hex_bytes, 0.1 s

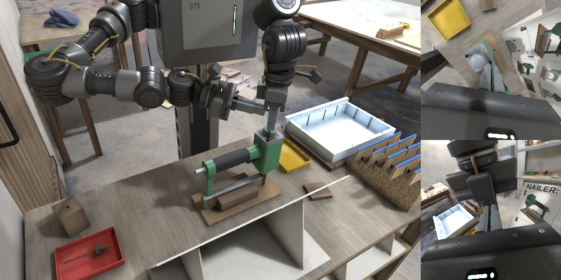R 128 379 612, 96 17 -20, -20 0 -98, 3. L 159 420 606, 1 100 -1, -24 0 -97, 4. Base. Camera 687, 0 61 79, 100 -1 0

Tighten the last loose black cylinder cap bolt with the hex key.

7FF7E97FD7337FD824FF47FF8078007FF7FD8D9FFF800800800
